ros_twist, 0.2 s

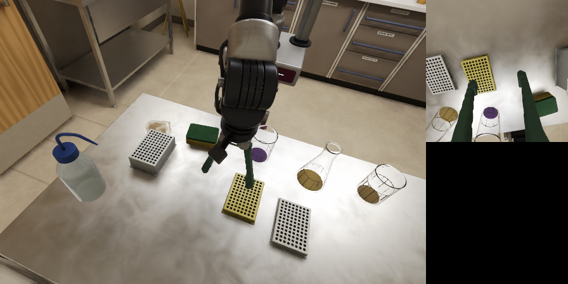R 645 72 953, 0 0 -100, 0 -100 0, 96. Camera 946 111 1409, -64 -18 -75, -35 93 7

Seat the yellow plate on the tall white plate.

twist: {linear: {x: 0.016, y: 0.167, z: -0.031}, angular: {x: 0.00, y: 0.00, z: 0.00}}
gripper: {position: 0.096}
